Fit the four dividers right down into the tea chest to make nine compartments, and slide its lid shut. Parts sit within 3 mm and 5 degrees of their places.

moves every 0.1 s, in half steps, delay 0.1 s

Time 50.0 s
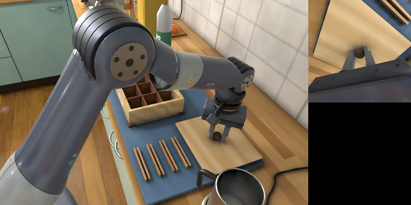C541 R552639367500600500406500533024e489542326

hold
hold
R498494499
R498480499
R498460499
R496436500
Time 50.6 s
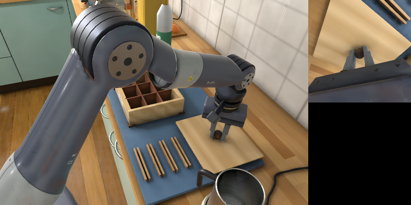C541 R553637367500600500406500533023e488541326

R487420502
R461426509
R433452517499498502500
R413474524
R402490526
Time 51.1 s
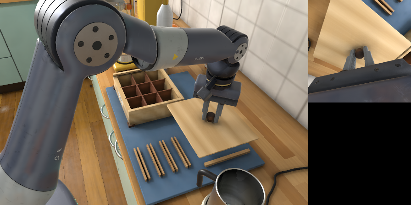C541 R542621370500600500406500533023e479534323

R398500529500498500500
R399502530
R398500529502498501500
R399498527502498501500
R400498525
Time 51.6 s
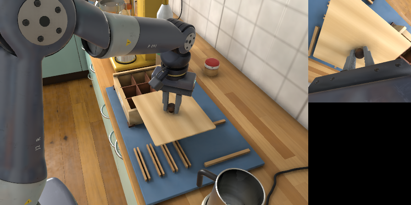C541 R515621378501600500405501531023e464527322

R397498526499498502500
R399498527
R401500528502498501500
R401500528502496501500
R402498526
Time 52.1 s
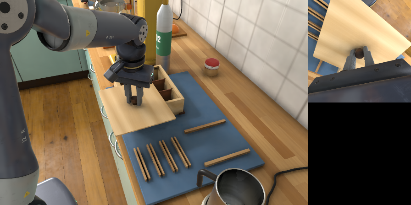C541 R487621386501600500405501530023e452524320

R401498528
R401500528
R401500528502498501500
R406502527
R421510524
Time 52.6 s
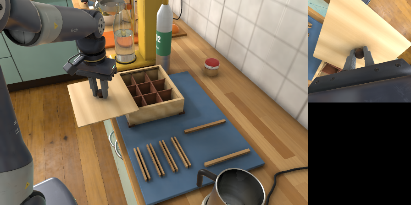C541 R460621395501600500404501528023e444523321

R447520521
R477524514
R500522507
hold
R504502498
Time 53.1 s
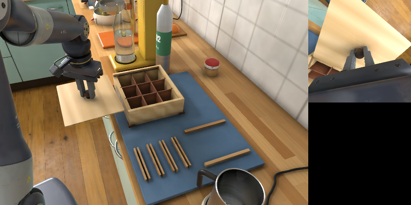C541 R451627399500600500404500528023e442525326

hold
hold
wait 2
R503498499500498500500
R507500500
R510502499
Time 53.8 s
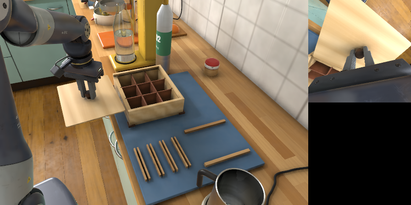C541 R451627399500600500404500527023e442525327

R510504499
R510504499
R510502499
R509500496500500500500
R509500494
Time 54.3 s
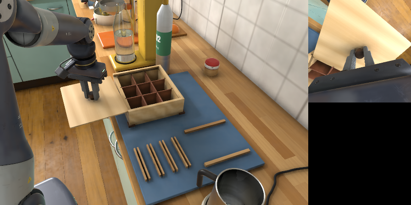C541 R454628399500600500404500527023e443525328

R508500495499504502500
R506498501499506502500
R506498506500508500500
R507498507500508500500
R509498505500506500500
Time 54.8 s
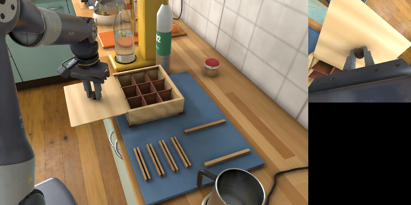C541 R455628400500600499405500532023e443526329

R510498504
R511498502
hold
R503498499
hold
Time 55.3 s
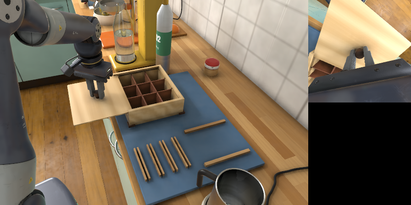C541 R457628401500600499406500534023e444526330

hold
R517498503
R534498509
R555498517
R570498524
R579498528
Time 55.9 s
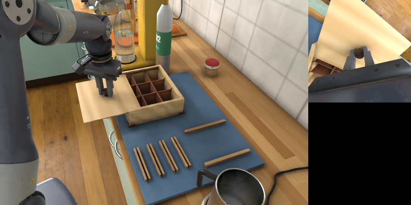C541 R466628405500600499406500533023e447528333

R581498529
R581500529
R579500528
R571498522
R558498517
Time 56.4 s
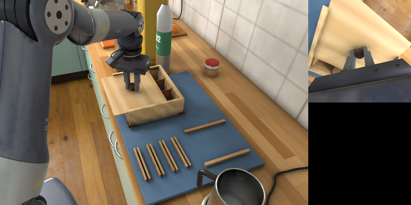C541 R488628413499600499406500533023e457534341

R539498512
R526498507
R515498502
R511498502
hold
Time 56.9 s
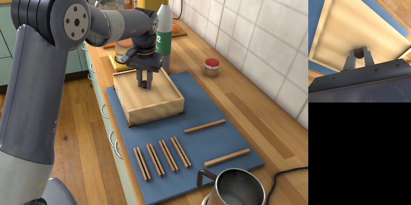C541 R496628416500600499406500533023e462538345

hold
R501498498501502498517
hold
hold
hold
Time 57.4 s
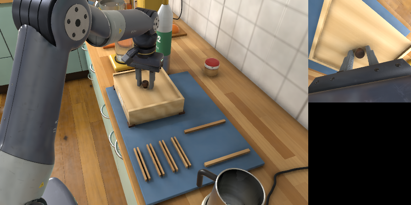C541 R497628416500600500406500534039e463539345

R499496497
R499482497
R499462497
R499440497
R499426497
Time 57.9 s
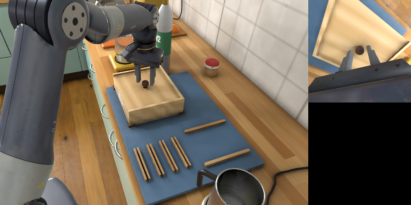C541 R497622416500600500406500534040e462538344

R499420497
R500424496
R500438496
R501452498
R499476497
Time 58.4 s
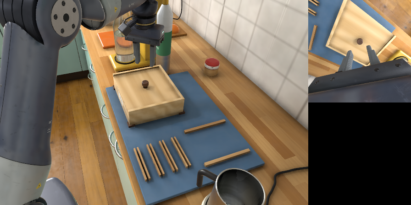C541 R497603416500600500406500534040e460535340

hold
R499498497
hold
hold
hold
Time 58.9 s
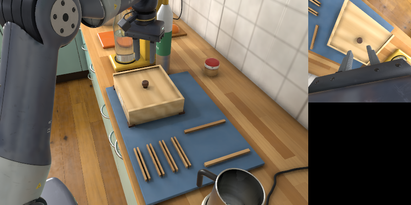C541 R497602416500600500406500534040e460534340

hold
hold
hold
hold
hold
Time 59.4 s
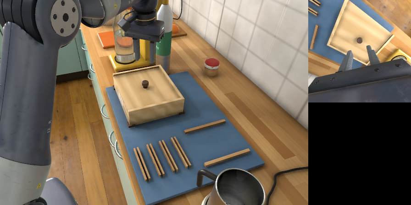C541 R497602416500600500406500534040e460534340

done
